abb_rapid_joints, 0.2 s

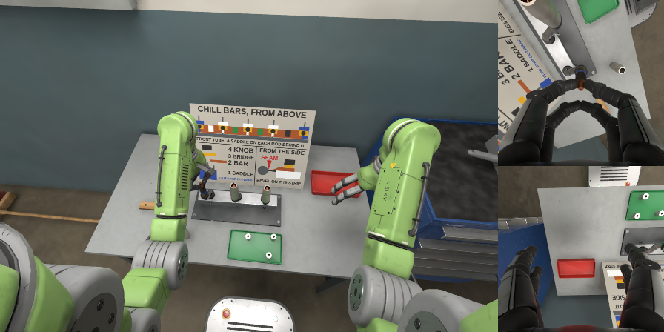R joints 15 -31 91 55 114 154 10, 439 -292 1042, 0 0 -100, 0 100 0, 126, tips 18 -74 147, 18 74 147, -18 74 147, -18 -74 147. L joints 2 -7 47 79 105 165 74, 484 214 983, 0 1 -100, -88 48 0, 7, tips 18 11 144, 18 -12 145, -18 -5 142, -18 5 142. Torso joints 808. Base. Head 5 55. Camera 106 5 1644, 57 5 -82, 9 -100 0
T_ROB_R: MoveAbsJ [14.7,-31.0,91.0,55.2,114.4,154.4,9.7], vmax, fine, tool0;
T_ROB_R: g_MoveTo 126.1;
T_ROB_R: Set_thumb [18.4,-73.8,146.7];
T_ROB_R: Set_index [18.4,73.7,146.7];
T_ROB_R: Set_middle [-18.4,73.7,146.7];
T_ROB_R: Set_ring [-18.4,-73.7,146.7];
T_ROB_L: MoveAbsJ [2.2,-7.0,46.8,78.8,104.5,164.8,74.1], vmax, fine, tool0;
T_ROB_L: g_MoveTo 6.7;
T_ROB_L: Set_thumb [18.3,10.9,144.4];
T_ROB_L: Set_index [18.4,-11.8,144.6];
T_ROB_L: Set_middle [-18.4,-4.7,141.9];
T_ROB_L: Set_ring [-18.4,4.5,141.8];
Set_torso [807.7];
Set_base [0.0,0.0,0.0];
Set_head [5.0,55.0];

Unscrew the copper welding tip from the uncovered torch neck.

T_ROB_R: MoveAbsJ [14.7,-31.0,91.0,55.3,114.4,154.4,9.7], vmax, fine, tool0;
T_ROB_L: MoveAbsJ [2.3,-7.4,47.7,78.4,104.2,165.1,77.1], vmax, fine, tool0;
T_ROB_L: g_MoveTo 0.0;
T_ROB_L: Set_thumb [18.4,-17.5,127.0];
T_ROB_L: Set_index [18.4,30.1,112.6];
T_ROB_L: Set_middle [-18.4,29.1,117.0];
T_ROB_L: Set_ring [-18.4,-29.2,116.9];
Set_base [0.0,0.1,0.0];
Set_head [5.1,55.0];
